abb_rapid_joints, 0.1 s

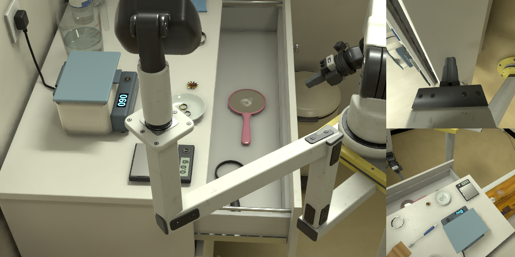R joints 55 80 80 66 56 -66, 479 -274 151, 54 54 -64, -45 -46 -77, 0. Camera -299 753 1239, 56 -44 -71, -65 -76 -4
MoveAbsJ [54.7,80.3,79.8,65.8,55.9,-66.3], vmax, fine, tool0;
g_MoveTo 0.0;

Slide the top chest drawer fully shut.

MoveAbsJ [54.6,84.4,75.7,66.2,57.2,-66.5], vmax, fine, tool0;
